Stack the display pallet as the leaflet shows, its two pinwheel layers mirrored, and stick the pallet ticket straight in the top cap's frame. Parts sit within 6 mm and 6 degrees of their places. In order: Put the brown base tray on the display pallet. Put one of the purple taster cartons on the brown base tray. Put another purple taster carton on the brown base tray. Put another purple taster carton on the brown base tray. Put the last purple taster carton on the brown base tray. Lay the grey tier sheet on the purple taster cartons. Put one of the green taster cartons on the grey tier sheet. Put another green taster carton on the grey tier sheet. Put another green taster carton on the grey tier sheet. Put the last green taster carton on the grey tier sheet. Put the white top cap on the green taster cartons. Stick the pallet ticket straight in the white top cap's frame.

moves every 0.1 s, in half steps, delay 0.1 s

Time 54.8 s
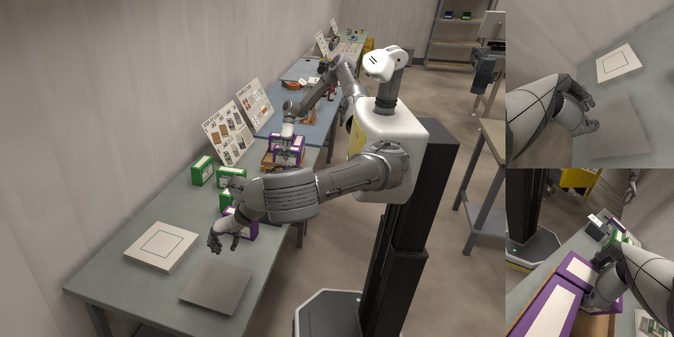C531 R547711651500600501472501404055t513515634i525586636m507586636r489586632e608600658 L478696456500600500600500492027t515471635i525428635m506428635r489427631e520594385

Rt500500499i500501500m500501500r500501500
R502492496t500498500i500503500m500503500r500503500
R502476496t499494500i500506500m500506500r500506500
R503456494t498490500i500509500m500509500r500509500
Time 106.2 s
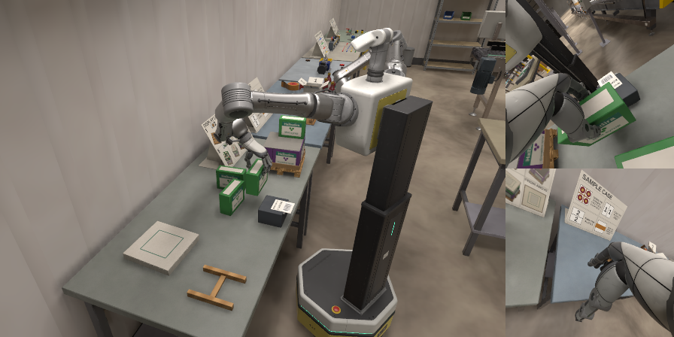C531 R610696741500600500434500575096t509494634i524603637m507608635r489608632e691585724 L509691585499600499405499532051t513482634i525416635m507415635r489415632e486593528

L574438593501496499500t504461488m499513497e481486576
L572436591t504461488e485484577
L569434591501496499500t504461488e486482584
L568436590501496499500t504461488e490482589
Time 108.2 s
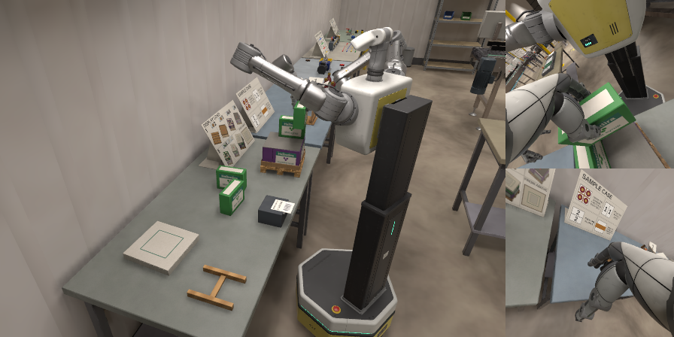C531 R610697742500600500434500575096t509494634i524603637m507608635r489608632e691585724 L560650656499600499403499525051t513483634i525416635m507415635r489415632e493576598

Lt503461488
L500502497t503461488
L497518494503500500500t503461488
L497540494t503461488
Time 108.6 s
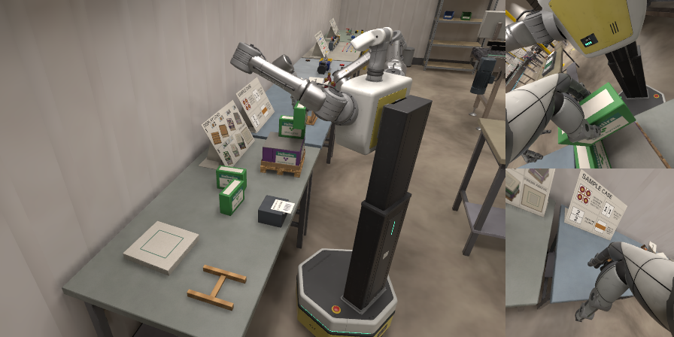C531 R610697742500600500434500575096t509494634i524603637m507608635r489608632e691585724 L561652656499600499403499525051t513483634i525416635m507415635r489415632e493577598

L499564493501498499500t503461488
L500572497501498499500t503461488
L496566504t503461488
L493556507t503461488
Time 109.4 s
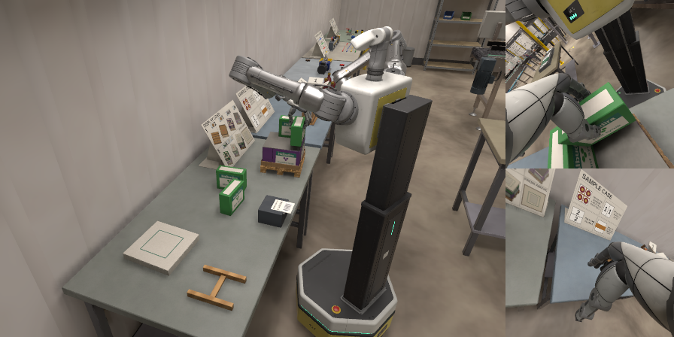C531 R610697742500600500434500575096t509494634i524603637m507608635r489608632e691585724 L558678658500600500403500524051t513483634i525416635m507415635r489415632e491592605

L501516499t503461488
L501504499t503461488
L500498497t503461488i497522495
Lt503461488
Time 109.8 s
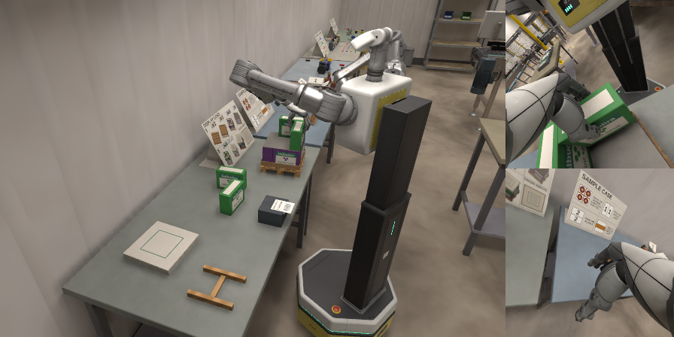C531 R610696742500600500434500575096t509494634i524603637m507608635r489608632e691585724 L559682658500600500403500524051t513483634i526416635m507415635r490415632e491595605

Lt503461488
L500496497t503461488m499514496
L500500497t501480496i499511498m500507498r500503499
L500498497t500501500i501500500m501500500r501500500
Li500499500m500499500r500499500
Li500499500m500499500r500499500
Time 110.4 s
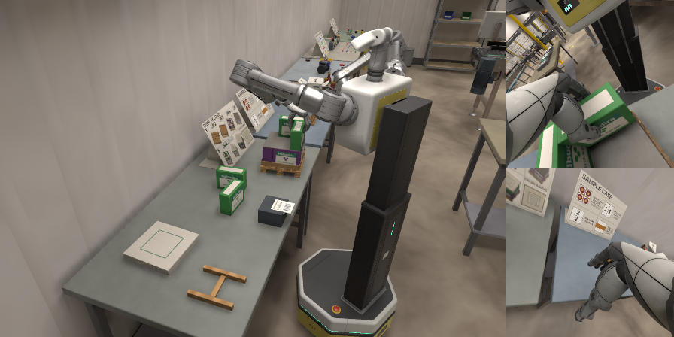C531 R610697742500600500434500575096t509494634i524603637m507608635r489608632e691585724 L559682658500600501403499524055t513485634i525414635m507414635r490414632e491595606

L499498499500500500500t500499500i499499500m500499500r500499500
Lt500500499i500499500m500499500r500498500
L500486497t499504500i500495500m500495500r500495500
L497468497t499509500i500491500m499491500r499492500
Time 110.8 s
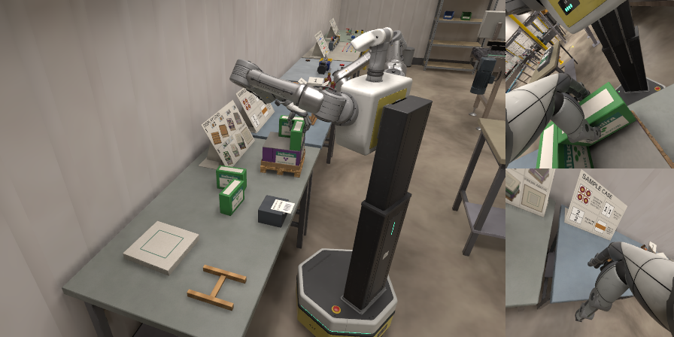C531 R610697742500600500434500575096t509494634i524603637m507608635r489608632e691585724 L559680659500600500403499524060t512487634i525411635m507410635r490410632e491594605

L495444491i500491500r499492500
L491420484t499504500i500496500m500496500r499496500
L471424464500502500500t500500499i500501500m500501500r499500500
L444454438500504500500t500499500i500503500r500502500
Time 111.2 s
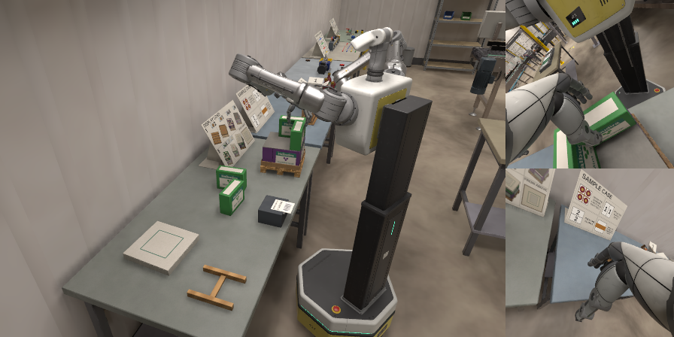C531 R610697742500600500434500575096t509494634i524603637m507608635r489608632e691585724 L554666654499600501403499524071t512492634i525405635m506405635r488405632e490586598

L420490418500506500500t500499500m500502500
L411516411497506500500
L409528410497506500500e473512407
L412526407497506500500e479508405
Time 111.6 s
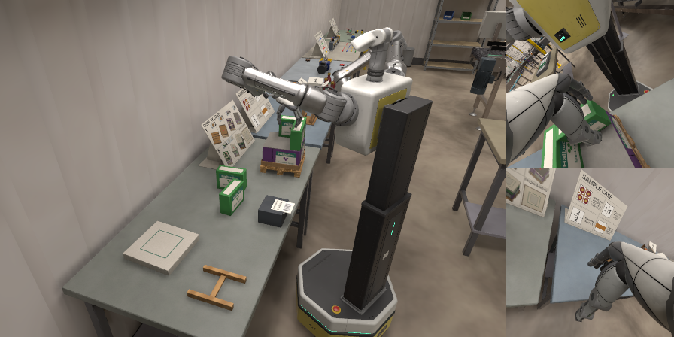C531 R610696742500600500434500575096t509494634i524603637m507608635r489608632e691585724 L537669637500600501404500528069t512492634i525407635m506406635r489406632e483586578

L414526405499506501500e485510402
L415528404499506501500e490512405
L414528403497506500500
L409526404497506500500
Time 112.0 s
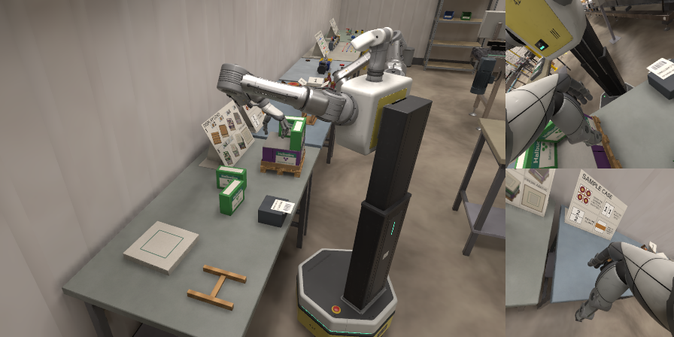C531 R610696742500600500434500575096t509494634i524603637m507608635r489608632e691585724 L521674620500600501405500532069t512492634i525407635m506406635r489406632e481588556

L407528404497506503500
L405528405497506503500
L408526405e512506434
L412526407499506501500e513504441
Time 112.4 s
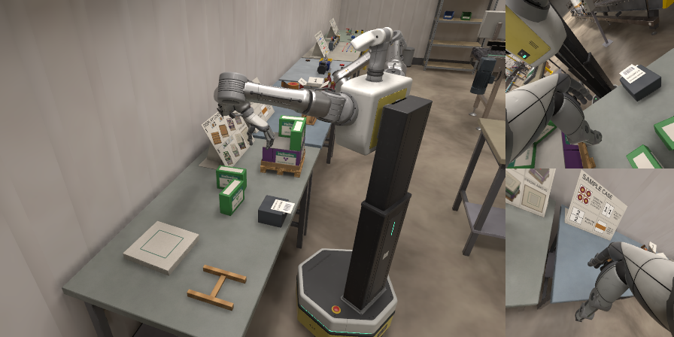C531 R610696742500600500434500575096t509494634i524603637m507608635r489608632e691585724 L502679601500600501406500535069t512492634i525407635m506406635r489406632e483590538

L415524410499506501500e511506451
L415526410497506503500e510508458
L416536411497506503500e508512471
L419554414497506503500
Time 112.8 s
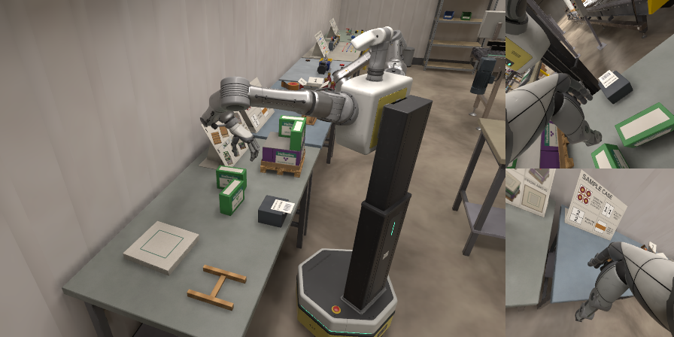C531 R610697742500600500434500575096t509494634i524603637m507608635r489608632e690585724 L483686581500600501408500539069t512492634i525407635m506406635r489406632e486592528

L436570432
L459584454499502501500
L480582473499502501500
L492566488
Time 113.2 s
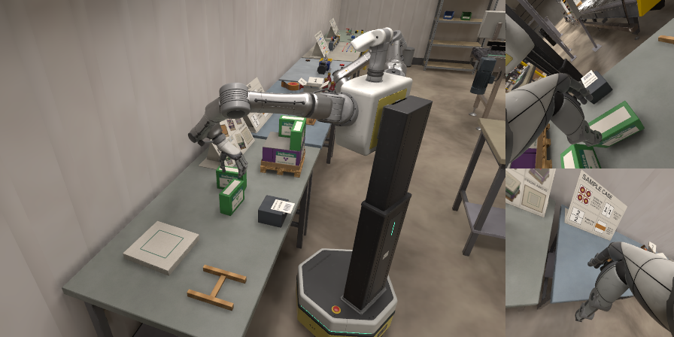C531 R610696742500600500434500575096t509494634i524603637m507608635r489608632e691585724 L474703572501600500409501541069t512492634i525407635m506407635r489406632e484598529

L499540496
L503516497
hold
hold
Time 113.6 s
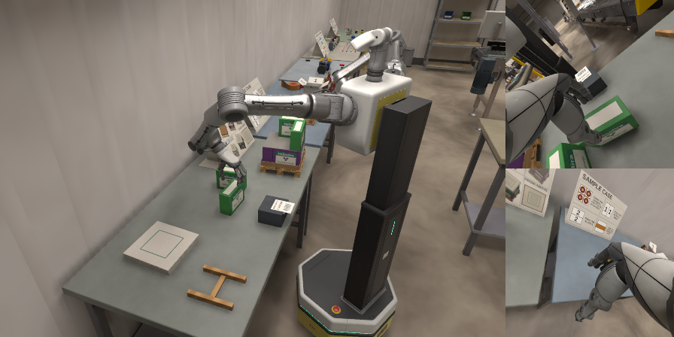C531 R610696742500600500434500575096t509494634i524603637m507608635r489608632e691585724 L474706572500600500409500541069t512492634i525407635m506407635r489406632e483601531

hold
L503518500500502500500
L504536502
L504548502
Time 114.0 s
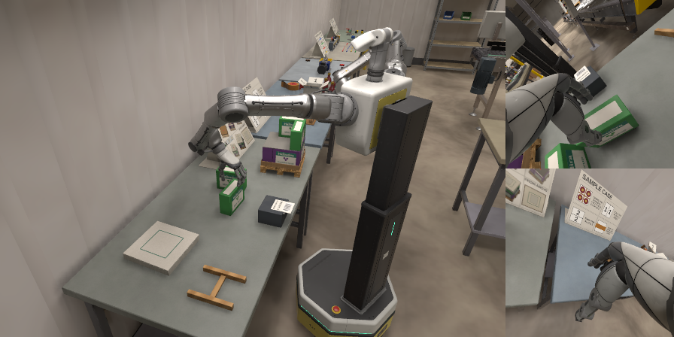C531 R610696742500600500434500575096t509494634i524603637m507608635r489608632e691585724 L475711572500600500409500542069t512492634i525407635m506407635r489406632e483603533

L503550500e489524529
L503546500
L501536501
L503520500
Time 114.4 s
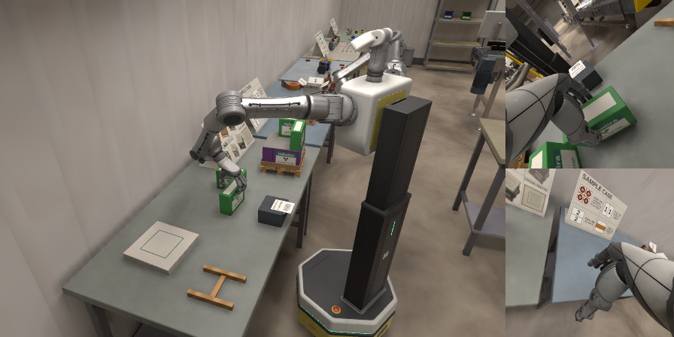C531 R610696742500600500434500575096t509494634i524603637m507608635r489608632e691586724 L475720573500600500409500542069t512492634i525407635m506407635r489406632e481608537

L501506499
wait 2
Lt500498500i500502500m500502500r500501500
Lt501495500i500505500m500505500r500505500
L503498497t501492500i500508500m500508500r500508500
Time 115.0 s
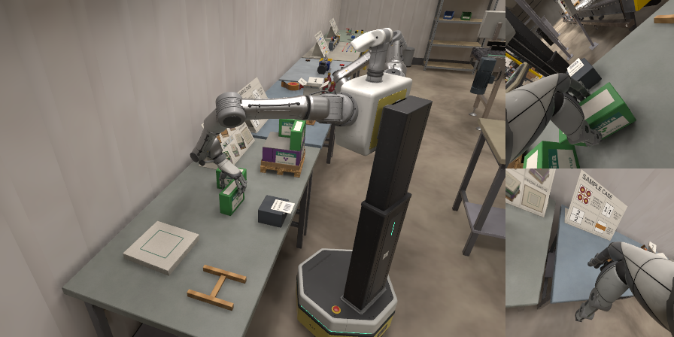C531 R610696742500600500434500575096t509494634i524603637m507608635r489608632e691586724 L474721573500600500409500542065t512490634i525409635m506408635r489408632e481608537

Lt502490500i500510500m500510500r500510500
Lt502489500i500511500m500511500r500511500
L501500499t500501500i500501500m500501500r500506500
Lt501486498i499506499m500503499r500502499
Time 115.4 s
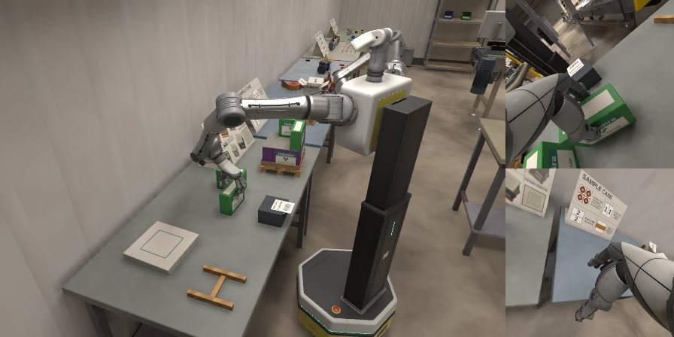C531 R610696741500600500434500575096t509494634i524603637m507608635r489608632e691585724 L475721572500600500409500542053t513485634i525416636m506416636r489416632e481608537

L500496500t502470494i499514497m500506497r500504499
L500482500t504460489i499520496m500510497r500506499
L500460497t503462490i499520496r500505499
L503428497t504460489i498523495m500514497r500506499
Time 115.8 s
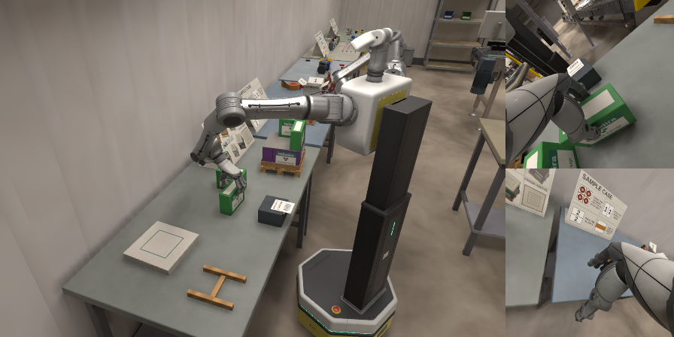C531 R609697742500600500434500575096t509494634i524603637m507608635r489608632e691586724 L474718572500600500409500542051t513483634i525416635m507415635r489415632e481607536

L506394500500502503500t504461489
L512376510501506501500t504461489
L519372523500512500500t504460488m499513497
L530378540499520499500t504460488e507456504
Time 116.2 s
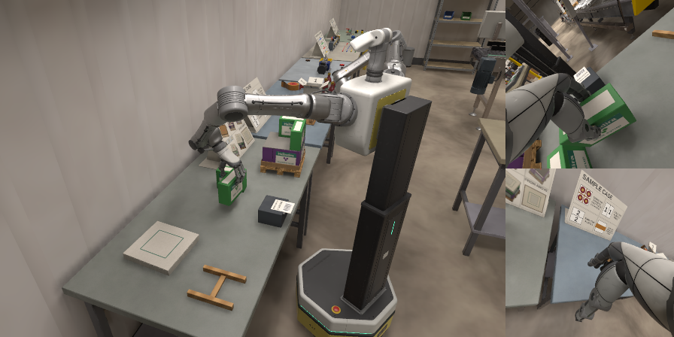C531 R610696741500600500434500575096t509494634i524603637m507608635r489608632e691585724 L475699573499600501410499544051t513483634i525417635m507416636r489416632e485596528

L539384559499526499500t504460488e501460524
L552398575499534499500t504460488e493466548
L561414588499540499500t504460488e487474570
L566432597500544500500t504460488e483478593
